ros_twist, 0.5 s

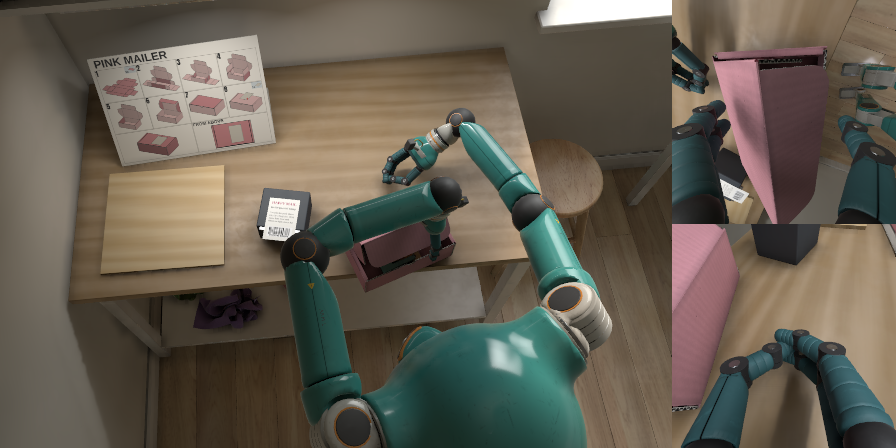R 622 -164 831, 1 82 -57, 100 -2 0, 0, tips 0 2 141, 12 -2 143, -12 -1 143. L 419 -139 940, 18 0 -98, -98 12 -18, 124, tips 0 71 146, 12 -71 146, -12 -70 147. Base. Camera -83 288 2286, 40 -17 -90, -44 -90 -3

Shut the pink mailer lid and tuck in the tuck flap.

right_twist: {linear: {x: 0.000, y: 0.000, z: 0.000}, angular: {x: 0.00, y: 0.00, z: 0.00}}
right_gripper: {position: 0.000}
right_thumb: {thumb_x: 0.000, thumb_y: 0.000, thumb_z: 0.000}
right_index: {index_x: 0.000, index_y: 0.000, index_z: 0.000}
right_middle: {middle_x: 0.000, middle_y: 0.000, middle_z: 0.000}
left_twist: {linear: {x: -0.004, y: 0.008, z: 0.015}, angular: {x: -0.02, y: 0.02, z: 0.04}}
left_gripper: {position: 0.119}
left_thumb: {thumb_x: 0.000, thumb_y: -0.010, thumb_z: 0.000}
left_index: {index_x: 0.000, index_y: 0.011, index_z: 0.000}
left_middle: {middle_x: 0.000, middle_y: 0.008, middle_z: 0.000}
cmd_vel: {linear: {x: 0.000, y: 0.000}, angular: {z: 0.000}}
